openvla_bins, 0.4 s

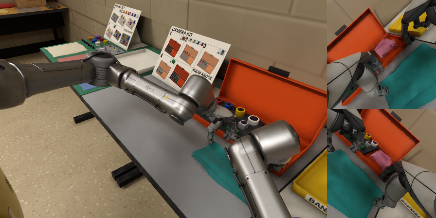R 296 186 663, 0 83 56, 66 -42 62, 60, tips 12 13 134, 26 90 136, 7 87 135, -10 44 71. L 195 103 780, -2 83 56, -91 22 -36, 48, tips 13 -19 134, 25 -83 135, 7 -83 135, -11 -44 71. Base. Camera 585, 0 -83 -56

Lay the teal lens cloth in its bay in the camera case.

116 128 122 127 93 105 118 128 129 128 128 126 128 128 125 128 128 128 128 132 127 124 129 165 152 118 128 128 128 128 128 128 128 128 128 128 128 128 128 128 128
